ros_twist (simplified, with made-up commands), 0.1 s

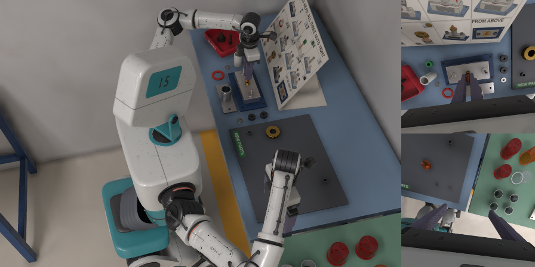R 320 -300 173, 0 0 -100, 0 -100 0, 128. L 475 312 85, 0 0 -100, -12 -99 0, 11. Base. Camera -43 -844 1425, 15 57 -81, 95 -32 -4

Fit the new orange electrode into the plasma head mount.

right_twist: {linear: {x: 0.000, y: 0.000, z: 0.000}, angular: {x: 0.00, y: 0.00, z: 0.00}}
right_gripper: {position: 0.128}
left_twist: {linear: {x: 0.000, y: -0.001, z: -0.009}, angular: {x: 0.00, y: 0.00, z: 0.00}}
left_gripper: {position: 0.000}
cmd_vel: {linear: {x: 0.000, y: 0.000}, angular: {z: 0.00}}
